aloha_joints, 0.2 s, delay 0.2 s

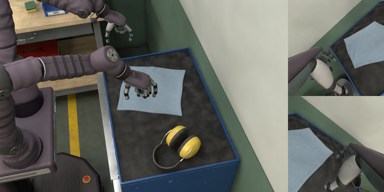R joints -33 11 -7 121 -62 39 74, 571 -97 1100, 0 0 -100, 99 -12 0, 59, tips 15 -8 140, 15 97 140, 6 35 80, -9 32 70, -22 31 62. L joints 4 -2 8 121 -32 28 15, 538 277 1100, 0 0 -100, -99 12 0, 61, tips 15 10 140, 15 -97 141, 7 -35 80, -9 -32 70, -22 -31 62. Torso joints 530. Camera 465 -958 2062, 9 66 -74, 98 -19 -5
[0.075, -0.037, 0.146, 2.117, -0.557, 0.486, 0.260, 0.53, 0.015, 0.010, 0.140, 0.015, -0.097, 0.141, 0.007, -0.035, 0.080, -0.009, -0.032, 0.070, -0.022, -0.031, 0.062, -0.571, 0.195, -0.121, 2.109, -1.088, 0.672, 1.289, 0.52, 0.015, -0.008, 0.140, 0.015, 0.097, 0.140, 0.006, 0.035, 0.080, -0.009, 0.032, 0.070, -0.022, 0.031, 0.062, 0.530]

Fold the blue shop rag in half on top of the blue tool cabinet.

[0.062, 0.045, 0.159, 2.190, -0.586, 0.347, 0.213, 0.35, 0.015, -0.005, 0.140, 0.015, -0.079, 0.141, 0.007, -0.035, 0.081, -0.009, -0.031, 0.070, -0.022, -0.031, 0.063, -0.734, 0.189, -0.066, 2.346, -1.231, 0.813, 1.810, 0.33, 0.015, 0.007, 0.140, 0.015, 0.078, 0.141, 0.006, 0.035, 0.079, -0.009, 0.032, 0.071, -0.022, 0.032, 0.063, 0.530]
